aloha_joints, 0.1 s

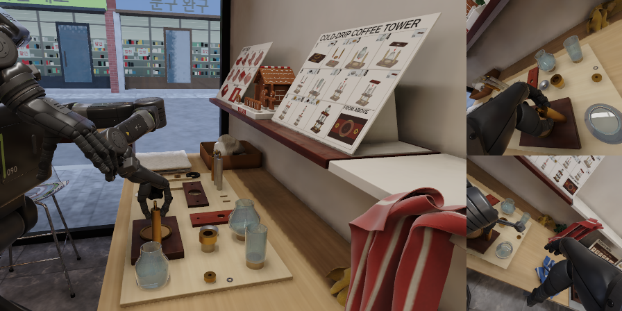R joints 112 70 -64 133 -88 94 -126, 361 -243 1095, 0 1 -100, 99 17 0, 96, tips 15 -12 123, 21 106 124, 4 106 125, -13 107 122, -28 104 102. L joints 100 7 -96 105 66 -109 132, 435 -13 905, 0 -1 -100, -80 -60 0, 21, tips 15 -27 125, 24 -62 126, 7 -63 126, -10 -40 66, -21 -39 60. Torso joints 234. Base. Camera 642 -770 1281, 0 96 -27, 100 1 2
[1.742, 0.115, -1.675, 1.838, 1.148, -1.905, 2.308, 0.22, 0.015, -0.027, 0.125, 0.024, -0.062, 0.126, 0.007, -0.063, 0.126, -0.010, -0.040, 0.066, -0.021, -0.039, 0.060, 1.950, 1.226, -1.122, 2.319, -1.533, 1.640, -2.205, 1.00, 0.015, -0.012, 0.123, 0.021, 0.106, 0.124, 0.004, 0.106, 0.125, -0.013, 0.107, 0.122, -0.028, 0.104, 0.102, 0.234, 0.000, 0.000, 0.000]

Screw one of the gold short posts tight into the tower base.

[1.769, 0.133, -1.698, 1.874, 1.137, -1.854, 2.243, 0.05, 0.015, -0.033, 0.123, 0.023, -0.060, 0.125, 0.007, -0.059, 0.124, -0.010, -0.040, 0.065, -0.021, -0.039, 0.060, 1.952, 1.224, -1.122, 2.320, -1.532, 1.641, -2.203, 1.00, 0.015, -0.012, 0.123, 0.021, 0.106, 0.124, 0.004, 0.106, 0.125, -0.013, 0.107, 0.122, -0.028, 0.104, 0.102, 0.235, 0.000, 0.000, 0.000]
